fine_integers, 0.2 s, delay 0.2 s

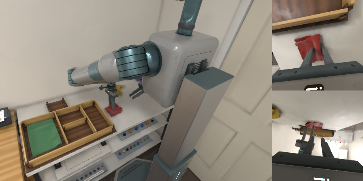R 459 -114 100, 1 94 -34, -100 1 0, 30. L 519 42 9, -12 0 -99, 99 -1 -12, 34. Base. Camera -319 550 855, 62 -56 -56, -60 -79 12
45940,-11403,9969,-14582,14635,10170,2999,51948,4238,871,-21724,-21478,1206,3408,0,0,0

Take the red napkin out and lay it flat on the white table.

45940,-11388,9969,-14583,14638,10168,3000,52045,4303,2652,-21943,-21714,720,3407,-1,11,2
